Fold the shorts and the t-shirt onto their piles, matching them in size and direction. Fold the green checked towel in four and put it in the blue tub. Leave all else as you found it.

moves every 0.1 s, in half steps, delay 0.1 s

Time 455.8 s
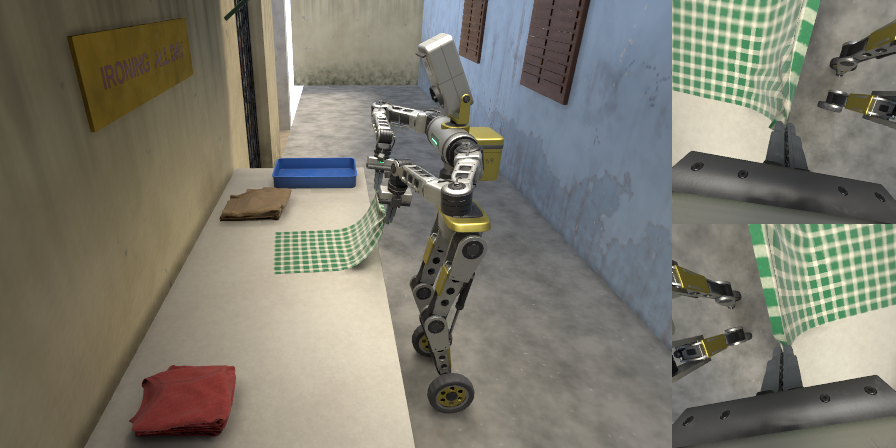C527 R537685689487598482401486495002e549624771 L540685614485597517599514505002e579632539

B557501509
B557501510
B553501509
B546500507
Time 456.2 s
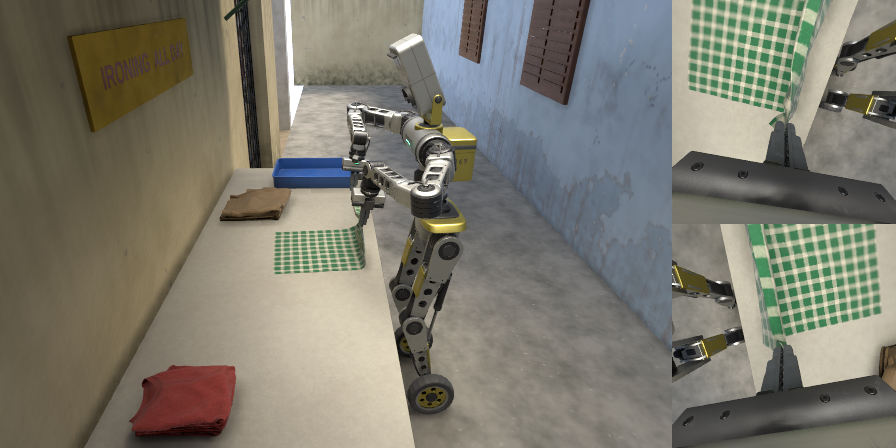C527 R508685685488598482401486492002e515624767 L514686610485598516599514508002e553632536

B535500505
B520500503
hold
hold
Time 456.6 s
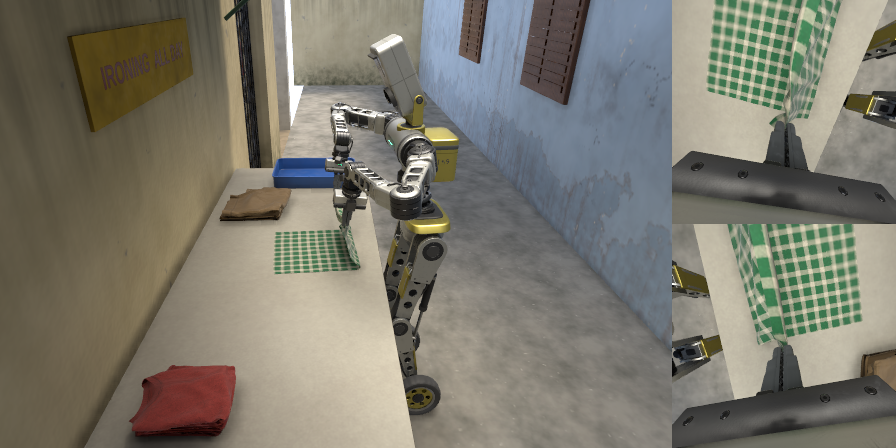C527 R497686683488598482401487491002e503624765 L504686609485598516599513509002e544632535

hold
hold
hold
hold
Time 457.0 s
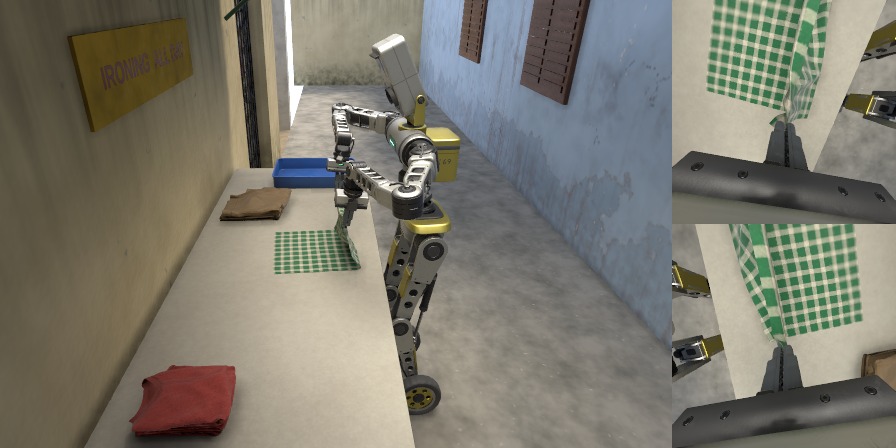C527 R498685684488598482401486491002e504624765 L505685609485598516599514509002e545632535

hold
hold
hold
hold
